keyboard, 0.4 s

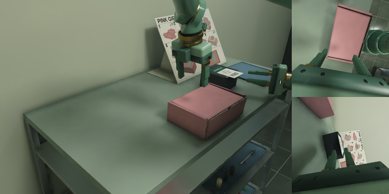R 422 395 963, -91 4 40, -3 -100 3, 25. L 147 312 744, 15 98 14, 70 0 -72, 80. Base. Camera 1290, 0 45 89, 100 -1 0

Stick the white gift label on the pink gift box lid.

R> a24 r1 w10 i1 j1 x9
